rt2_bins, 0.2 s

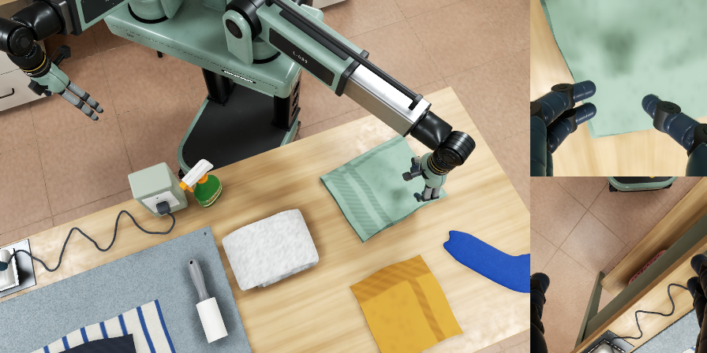R 440 -169 1136, 0 0 -100, 0 100 0, 126, tips 0 -75 146, 12 74 147, -12 74 147. L 213 724 947, 0 -1 -100, -80 -61 0, 42, tips 0 30 145, 12 -29 146, -12 -29 146. Camera 700 507 2008, -30 -16 -94, -41 91 -2

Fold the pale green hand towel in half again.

0 128 128 128 128 128 128 0 128 128 128 128 128 128 128 128 128 125 136 126 129 128 70 162 128 128 128 128 128 128 128 128 128
